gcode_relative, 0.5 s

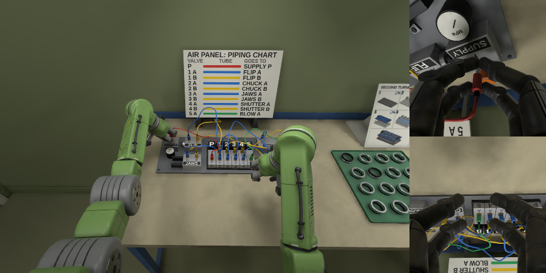R 496 -203 169, 34 0 -94, 0 100 0, 30, tips 18 -23 147, 18 23 147, -18 23 147, -18 -23 147. L 752 165 85, 38 -24 -89, 48 88 -3, 0, tips 18 7 146, 18 -5 146, -18 -12 147, -18 11 147. Base. Head 0 46. Camera 115 0 741, 70 0 -72, 0 -100 0

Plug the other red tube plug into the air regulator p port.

T1 G91 G1 X0.0 Y0.0 Z0.0 A0.0 B0.0 C0.0 S29.8
T2 G91 G1 X2.7 Y0.6 Z-8.9
